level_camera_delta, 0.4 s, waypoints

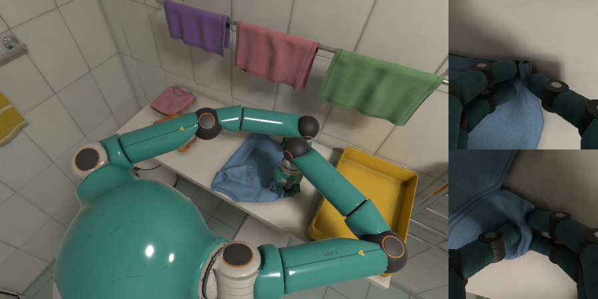R 182 791 421, -1 100 -1, 100 1 -9, 4, tips 0 -11 142, 12 10 144, -12 11 144. L 250 788 600, 7 93 36, 86 13 -49, 8, tips 0 12 143, 12 -14 145, -12 -13 145. Base. Camera 1667, -2 79 61, 100 2 0

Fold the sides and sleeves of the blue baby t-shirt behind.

R500501500500500500496t500505499i500495499m500495499 L500500500500500500493t500497500i500504499m500504499
